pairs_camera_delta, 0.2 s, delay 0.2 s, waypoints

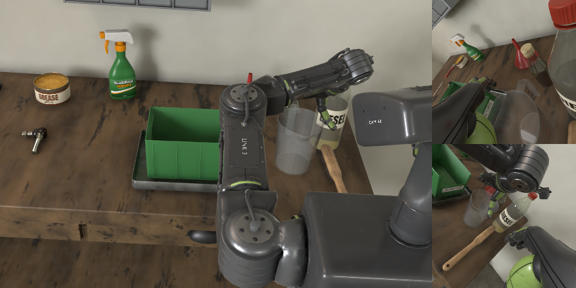R 401 -17 1105, -6 79 61, -33 -59 74, 96, tips 15 -12 123, 21 106 124, 4 106 125, -13 107 122, -28 104 102. L 225 -67 1294, -6 79 61, 74 45 -51, 96, tips 15 36 106, 21 -130 107, 4 -130 108, -12 -131 105, -31 -125 83. Camera 876, 6 -79 -61

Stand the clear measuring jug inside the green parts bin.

R: position x=+0 y=+0 z=+1 rotation rx=+0.1 ry=+0.0 rz=+0.1 thumb thumb_x=+0 thumb_y=+0 thumb_z=+0 | L: position x=-2 y=+15 z=+11 rotation rx=+0.0 ry=-0.3 rz=-0.4 index index_x=+0 index_y=+1 index_z=+1 middle middle_x=+0 middle_y=+0 middle_z=+0 ring ring_x=+0 ring_y=+0 ring_z=+0 little little_x=+0 little_y=+0 little_z=+0
